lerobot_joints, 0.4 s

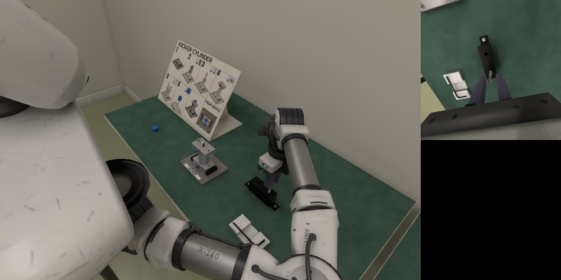R joints 67 101 -79 120 -75 94 -41, 647 -43 94, 0 0 -100, 100 9 0, 23. Torso joints 580. Base. Camera 231 -327 669, 42 62 -66, 83 -55 1
{"j1.pos": 67.2, "j2.pos": 100.7, "j3.pos": -79.1, "j4.pos": 119.5, "j5.pos": -75.3, "j6.pos": 94.3, "j7.pos": -41.0, "grip.pos": 21, "t1.pos": 579.8, "forward.pos": 0.0, "left.pos": 0.0, "turn_left.pos": 0.0}

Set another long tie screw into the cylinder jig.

{"j1.pos": 67.2, "j2.pos": 100.6, "j3.pos": -79.1, "j4.pos": 119.5, "j5.pos": -75.3, "j6.pos": 94.2, "j7.pos": -41.1, "grip.pos": 10, "t1.pos": 579.8, "forward.pos": -0.2, "left.pos": 0.2, "turn_left.pos": 0.0}
